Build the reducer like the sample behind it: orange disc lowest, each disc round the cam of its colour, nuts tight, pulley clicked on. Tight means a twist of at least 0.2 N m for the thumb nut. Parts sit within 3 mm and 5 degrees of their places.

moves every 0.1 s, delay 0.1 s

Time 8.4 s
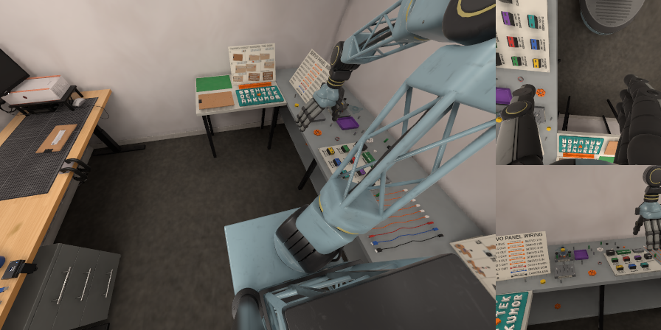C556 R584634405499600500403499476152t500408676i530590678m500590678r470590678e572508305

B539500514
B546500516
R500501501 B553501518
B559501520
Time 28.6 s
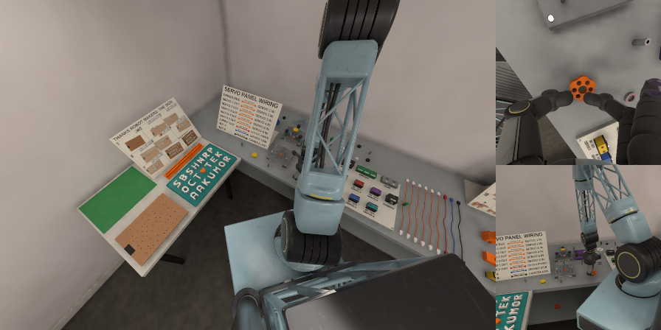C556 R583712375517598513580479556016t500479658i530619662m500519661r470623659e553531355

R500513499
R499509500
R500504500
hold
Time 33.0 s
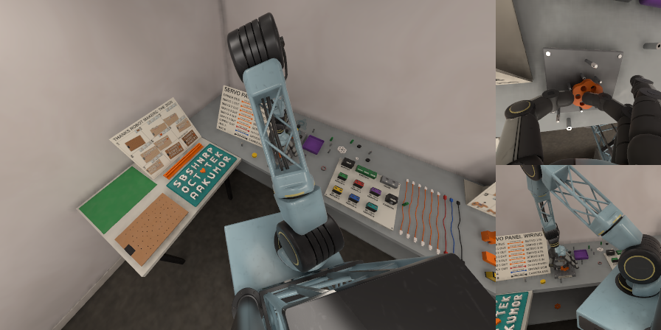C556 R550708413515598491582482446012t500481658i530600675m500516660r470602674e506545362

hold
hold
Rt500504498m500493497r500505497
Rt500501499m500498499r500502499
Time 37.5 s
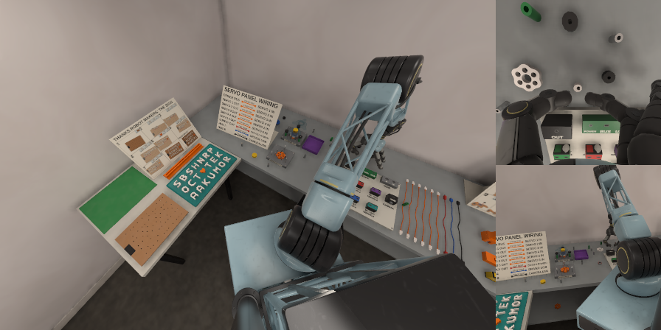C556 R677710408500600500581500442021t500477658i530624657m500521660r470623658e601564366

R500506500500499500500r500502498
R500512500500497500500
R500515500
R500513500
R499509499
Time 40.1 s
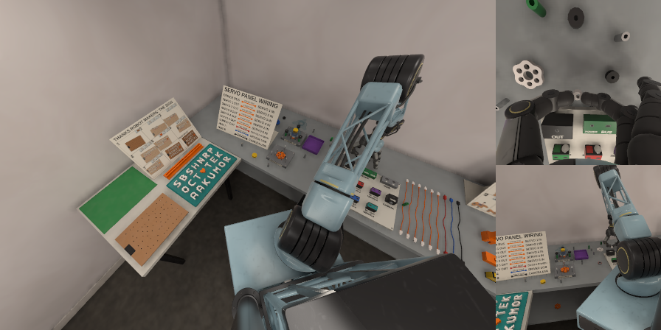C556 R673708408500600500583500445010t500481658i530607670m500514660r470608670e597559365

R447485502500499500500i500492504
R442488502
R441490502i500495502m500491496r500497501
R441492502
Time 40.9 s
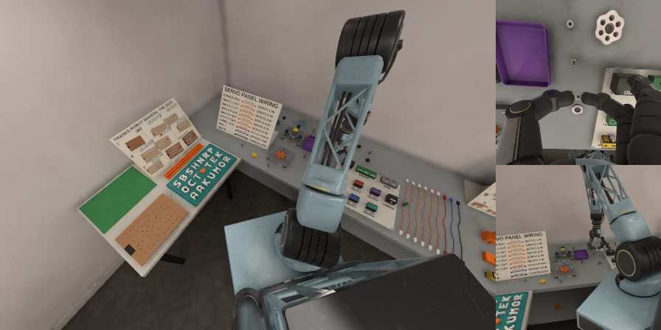C556 R624699410501600500584499446010t500481658i530594676m500515661r470598675e565539362

R441497501
R440498502
R440499502499499501500
R441500502
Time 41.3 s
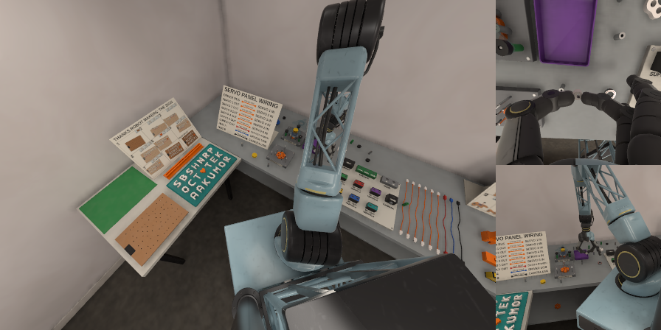C556 R598698411501600500585500447010t500481658i530594676m500515661r470595676e549535359

R441502502500499500500
R440503502500499500500
R441505502500499501500
R444507502500499501500
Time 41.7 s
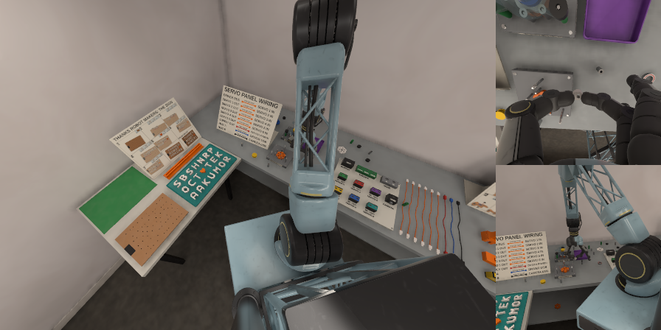C556 R572699412501600500585499448010t500481658i530594676m500515661r470595676e534533358

R453511502
R467514501
R482512501
R493506500
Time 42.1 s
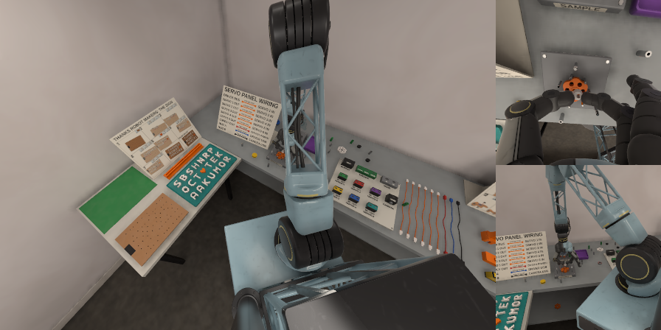C556 R554704412501600500586499449010t500481658i530594676m500515661r470594676e526536359

hold
hold
hold
hold
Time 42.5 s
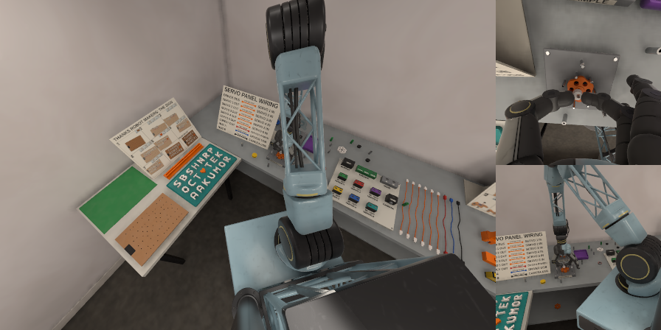C556 R553705412500600500586500449010t500481658i530594676m500515661r470594676e526536359

R501501500
R501502500500499500500
R500504499
R498505498
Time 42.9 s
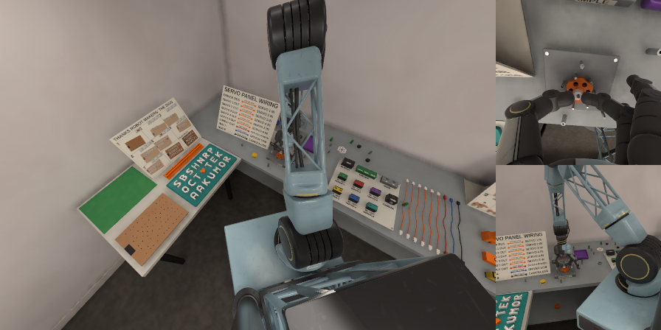C556 R553706412500600500586500449010t500481658i530594676m500515661r470594676e526536360

R499504498
R500502500
hold
hold
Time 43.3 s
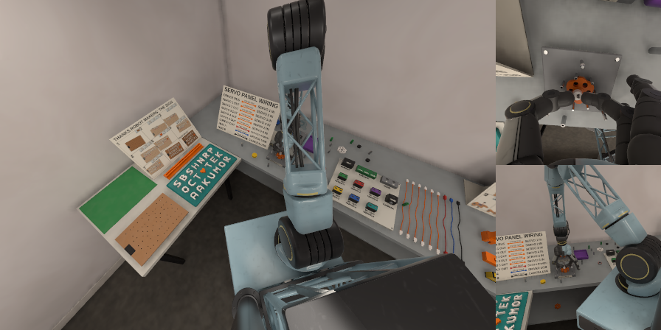C556 R553707412500600500586500449010t500481658i530594676m500515660r470594676e526537360

hold
Rt500503498m500495497
Rt500501500m500499500
Rt500499500m500501500
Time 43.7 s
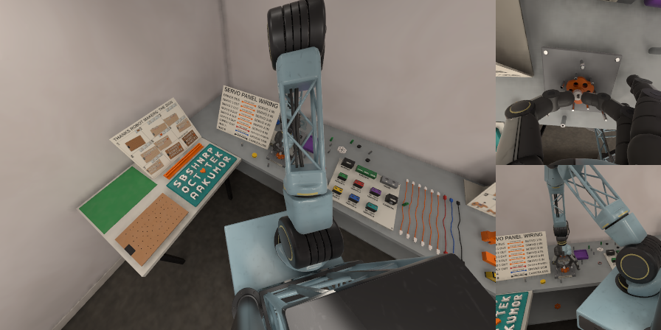C556 R553707412500600500586500449010t500481658i530594676m500515661r470594676e526537360

hold
Rt500498500m500502500
Ri500513494m500503500r500513494
Rt500499500i500520489r500517491
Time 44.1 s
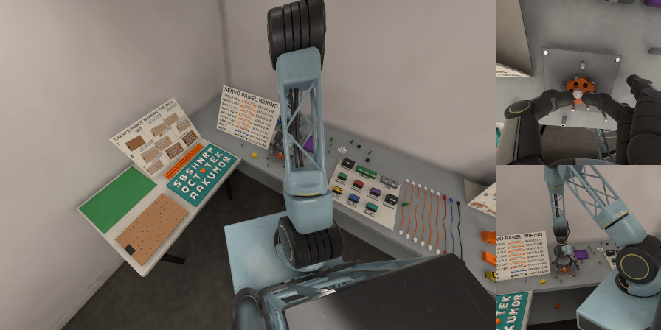C556 R553707412500600500586500449013t500480658i530597675m500516661r470597675e526537360

Rr500517490
Ri500516489r500515489
Ri500512491r500514490
Ri500509493r500510492
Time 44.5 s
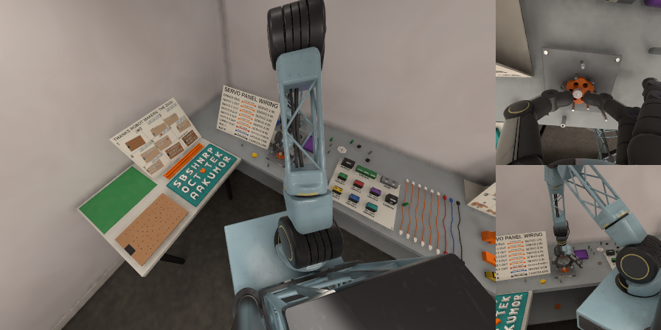C556 R553707412500600500586500449015t500479658i530619661m500518661r470619662e526537360

Rt500501500i500505496
Rr500502498
Ri500501499
Rr500501499
R501496500t500499500m500501499
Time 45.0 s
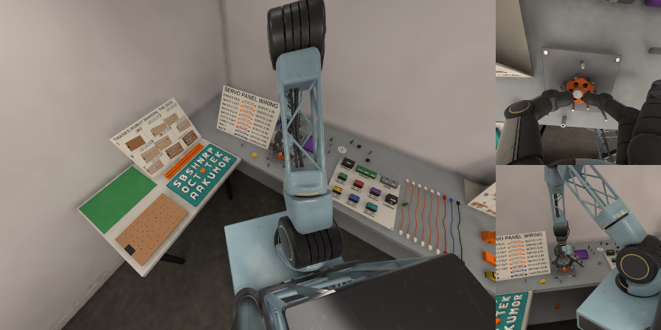C556 R553707412500600500586500449014t500480658i530624658m500518661r470624657e526537360

R502488500i500502498
R509483503500498500500i500503497
R521482508500495500500t500499500
R535484514500491500500e524497499
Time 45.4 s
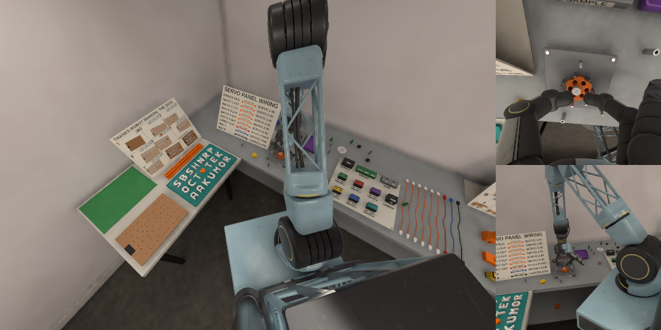C556 R556702413500600501587500451016t500479658i530622659m500519660r470624657e528534358

R546487518500488500500i500504496e532501504
R553490521500486500500e535505508
R555493522500486500500e536508510
R556495522500486500500e536511511
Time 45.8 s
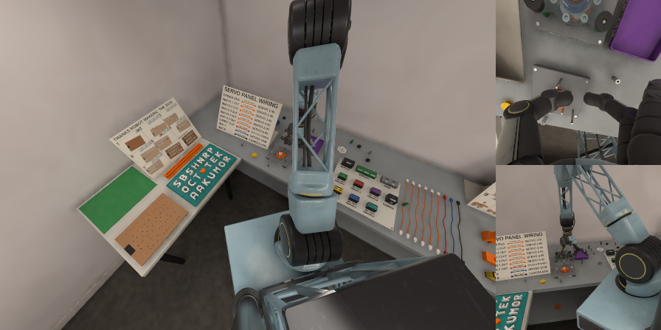C556 R577696421500600500595500469016t500479658i530622659m500519660r470624657e543535360

R556496522500486499500e536513511
R556497522500486499500e536515510
R555499522500486500500e536517510
R555501522501486500500
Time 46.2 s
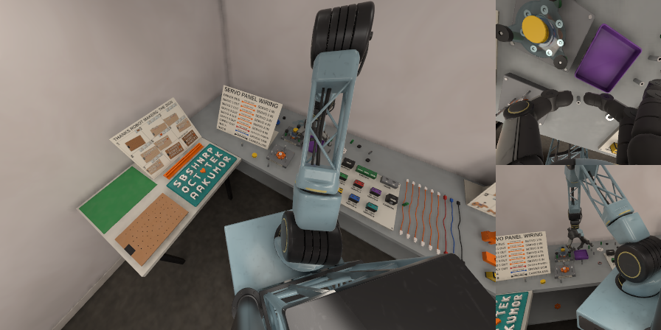C556 R601695431500600499600500490016t500479658i530622659m500519660r470624657e559542365

R556502522501486500500
R555504521501486500500
R555505522501487499500
R553508521500487499500
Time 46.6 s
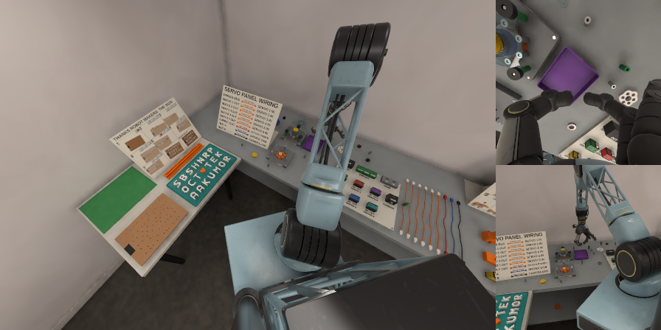C556 R625696441500600500599500512016t500479658i530622659m500519660r470624657e575553370

R551511520500487500500
R542514516501489500500
R528516511501493499500
R514513506501497499500
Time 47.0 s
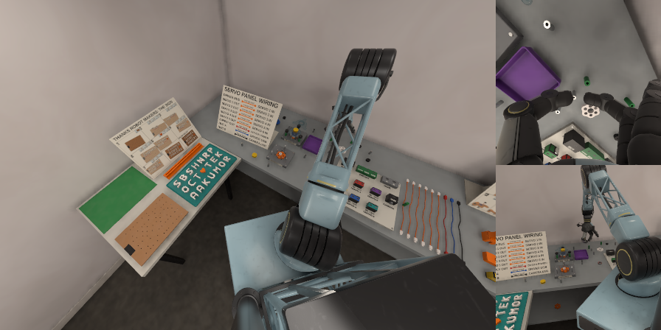C556 R645701448499600499595501530016t500479658i530622659m500519660r470624657e588566374

R505507503
hold
hold
hold
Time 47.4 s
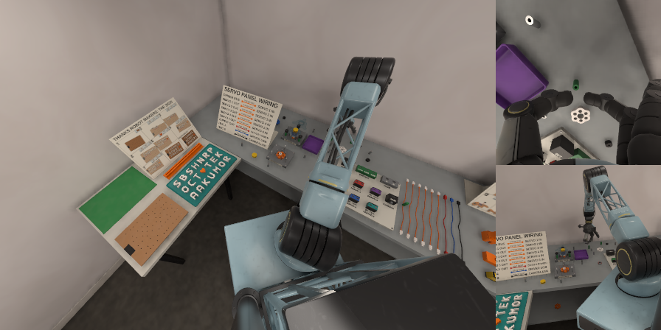C556 R648704450500600500595500531016t500479658i530622659m500519660r470624657e589568374

hold
hold
R498506500500501500500
R497512500500502500500
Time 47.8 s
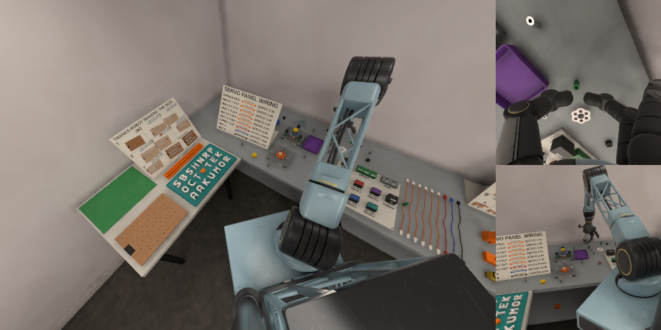C556 R647705450500600500595500531016t500479658i530622659m500519660r470624657e589568375

R497515500500502500500
R498513500
R499510500501501500500
R500506500
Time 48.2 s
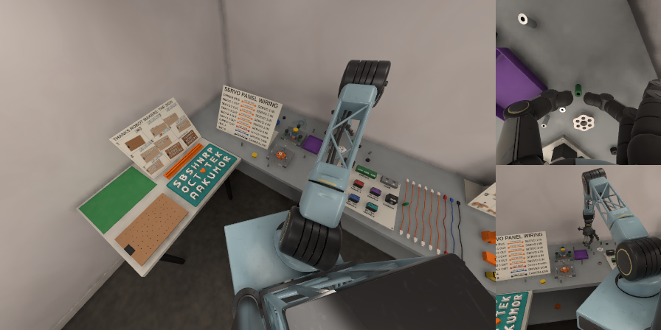C556 R647711450500600500596500529016t500479658i530622659m500519660r470624657e590571376

hold
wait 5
Rt500503500i500503497m500497500
Rt500505500m500495500
hold
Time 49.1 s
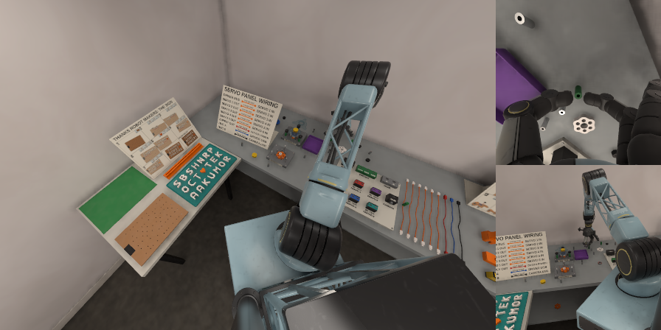C556 R647711450500600500596500528014t500480658i530622660m500517660r470624657e590571376

Rt500504500i500503497m500495500
Rt500503500m500495500
Rt500503500m500500501
Rt500499500m500499499
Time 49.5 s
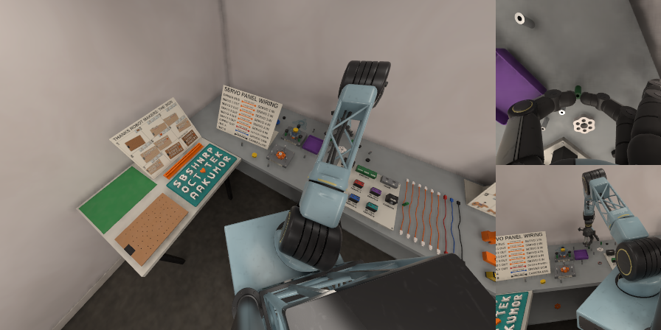C556 R647711450500600501596500528004t500485658i530621661m500512660r470624657e590571376

Rt500502498i500501499m500494497r500496504
Rt500504497i500497502m500490495r500493506
Rt500505498i500494505r500493506
R499496499t500505498i500493505m500494497r500492506
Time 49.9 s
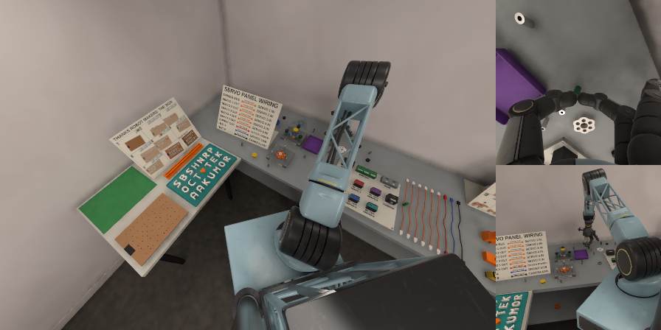C556 R647711450500600500596500528000t500487656i530616664m500507657r470620661e590571376

R498488499i500495503r500492506
R491481495i500496503m500494498r500492506
R481478489i500493504r500492505
R469478482t500504498r500492505
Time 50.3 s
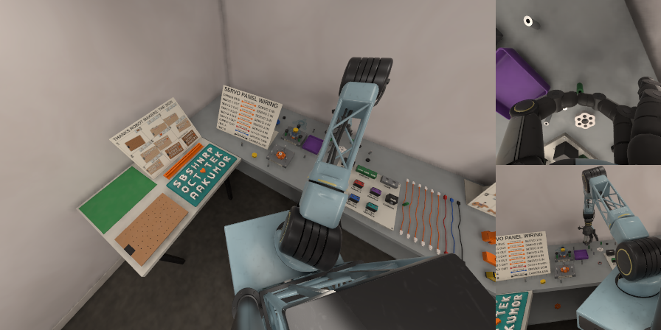C556 R644706448500600501596500528000t500488656i530610669m500506658r470611668e586564373

R458479476i500497502m500493497r500492505
R452481473499500500500t500505499i500496502r500492504
R450483472
R450486471t500505498i500497501r500496502
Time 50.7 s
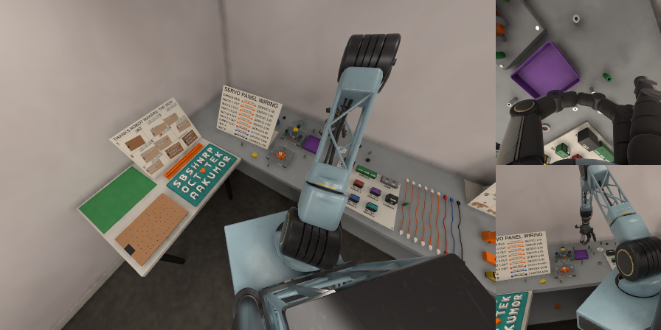C556 R626697438501600501596499528000t500488657i530603673m500506659r470600674e574547366

R450487470t500505497i500497501r500495502
R449488471i500496502m500492496
R449490471i500495502
R449492471i500496502
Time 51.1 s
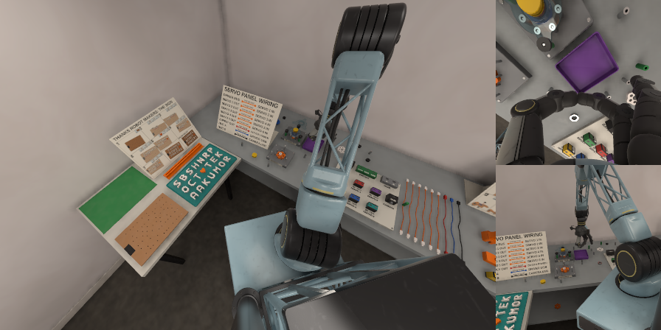C556 R604691425501600501596499528000t500488657i530598675m500506659r470595676e561534357

R449493471i500497501
R448494471
R448496471
R450499472
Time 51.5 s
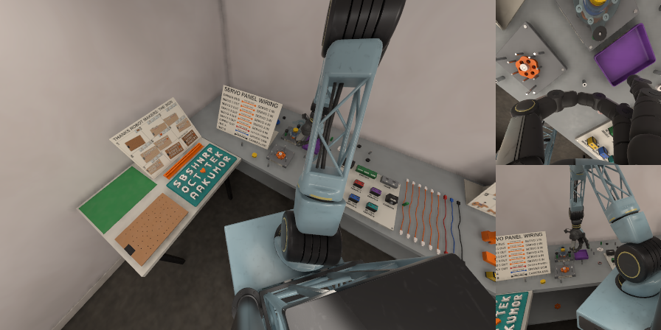C556 R581688412501600501596499528000t500488657i530594676m500506659r470595676e548525348

R452502473
R460507477
R473511484
R485511491
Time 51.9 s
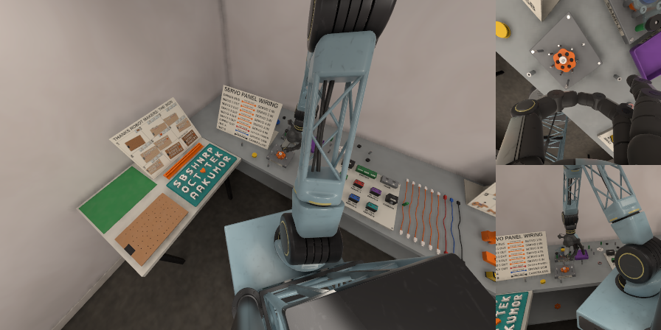C556 R562690401501600500596499528000t500488657i530594676m500506659r470595676e540522344

hold
R499501499
hold
hold
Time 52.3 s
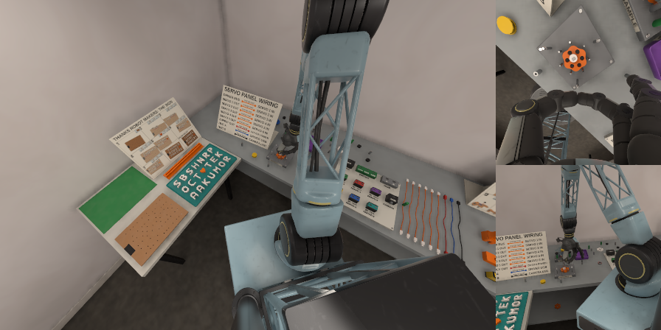C556 R560692399501600500596499528000t500488657i530594676m500506659r470595676e540522344

hold
R507494502500495500500i500501500
R517488504500489499500t500502499i500508496m500497498r500508496
R531489507501481498500t500495500i500519489m500506500r500520489
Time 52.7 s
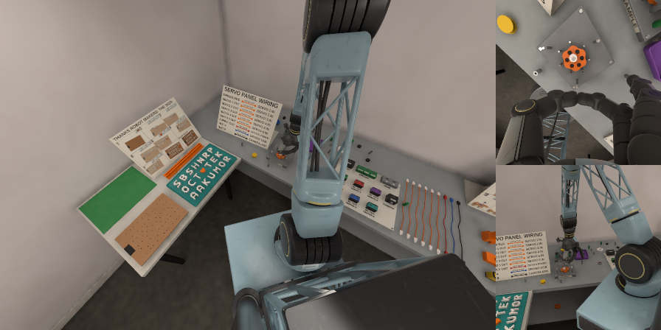C556 R561691400501600500595499531000t500488657i530595676m500506659r470595676e541522344

R542493510501474498500t500491501i500521487m500512501r500522487
R549498512501471498500i500519487m500511501r500519487
R550500511502470498500i500514489r500513490
R547502511503471498500t500497500e542505500
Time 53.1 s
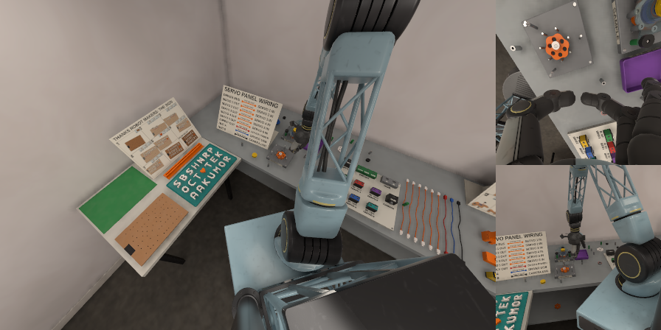C556 R580688405503600503574496567013t500481658i530618662m500517660r470619662e556522343

R544503510502472498500e542506499
R543504509502473498500i500502499
R542505509503475498500
R542506509503475499500
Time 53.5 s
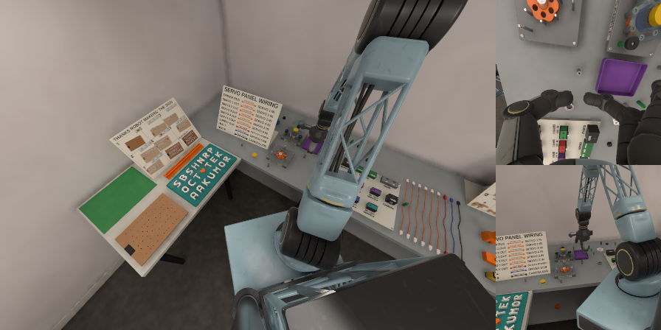C556 R600690409503600507539492592016t500479658i530626656m500519660r470625657e574526343

R542506510503475499500
R541507509503475500500
R540506508502476500500
R542508509502475500500
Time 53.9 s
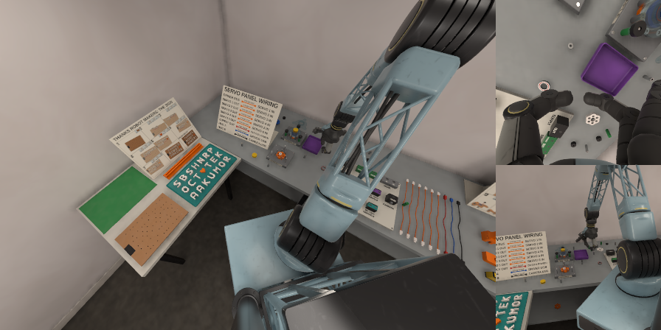C556 R618693413500599511501489599017t500479658i530625657m500519660r470625657e594532340

R544510510503474500500
R546511510503472501500
R549512511503470501500
R552515512503469501500
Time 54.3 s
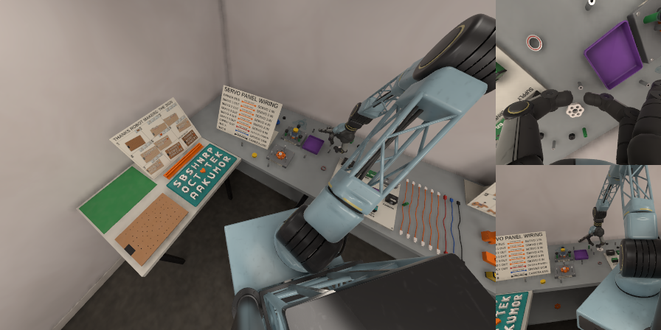C556 R637697418493599513461485591017t500479658i530625657m500519660r470625657e616545335

R552518512503469502500
R549520511503471502500
R536521508503479501500
R522520506502487500500
